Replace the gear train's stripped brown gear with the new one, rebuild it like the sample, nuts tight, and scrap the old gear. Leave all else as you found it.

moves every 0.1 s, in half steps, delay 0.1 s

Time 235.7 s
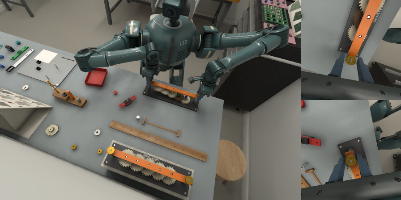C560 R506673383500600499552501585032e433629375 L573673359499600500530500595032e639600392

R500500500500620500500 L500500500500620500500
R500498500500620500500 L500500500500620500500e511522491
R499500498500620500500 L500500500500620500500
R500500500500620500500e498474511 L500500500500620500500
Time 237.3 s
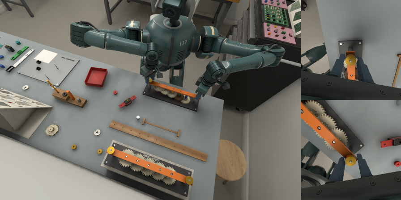C560 R507673382500600501418501443032e433604387 L575673360500600499434499425032e645618384

R500500500500618500500 L500500500500620500500
R500500500500618500500 L501500502500618500500e502512496
R500500500500618500500 L501500502500618500500
R500500500500618500500e519458528 L500500500500620500500
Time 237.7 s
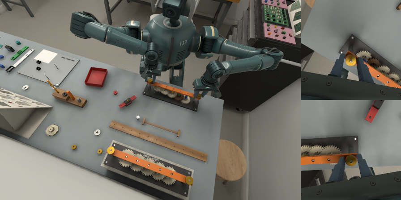C560 R506673382501600500404501528032e435597392 L575673359499600499400499503032e646622383

R500500500500620500500 L500500500499620498500
R500500500500612500468 L500500500499612498468
R500500500500570500500 L500500500500570500500e499504498
L500500500500526500500
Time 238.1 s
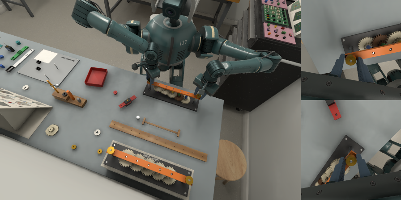C560 R506673383501600499455501589026e439589398 L574673359499600499435500576027e646626381

R502498499500504500500
R502498499500492500500 L500498500500490500500
R502498499500450500500 L500498500500450500500
R502500499500404500500 L500498500500406500500
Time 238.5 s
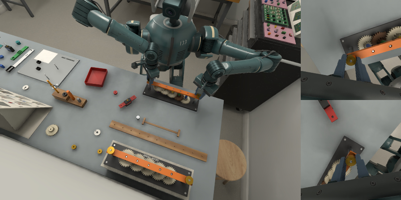C560 R506673383501600499458501591025e440588398 L574673358499600499437500577023e646625382

R502500499500382500500e481538472 L500498500500384500500e499484506
R500500500500378500500 L500500500500380500500
R501498502500380500500 L500500500500380500500e499482506
R500498500500380500500 L500500500500380500500
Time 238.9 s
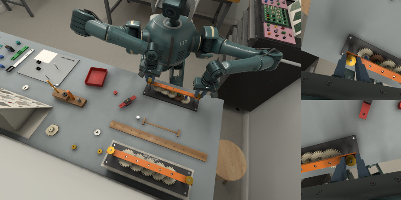C560 R506673382501600500403501524025e436595393 L575673359500600499400500500023e646623383

R500498500500380500500 L500500500500380500500
R500498500500380500500e491532482 L500500500500380500500e498482508
R500498500500380500500 L500500500500380500500
R500500500500380500500 L500500500500380500500
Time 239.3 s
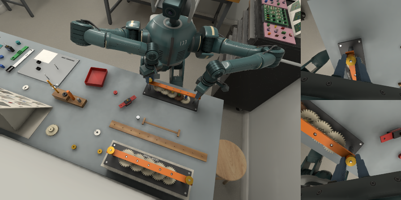C560 R507673382500600501421501439025e434603387 L576673360501600499438500422023e645619384

R500500500500380500500e495530482 L500500500500380500500e498480508
R499498498500382500500 L500500500500380500500
R499498498500380500500 L500500500500380500500
R499500498500380500500e497528485 L500500500500380500500e497480509
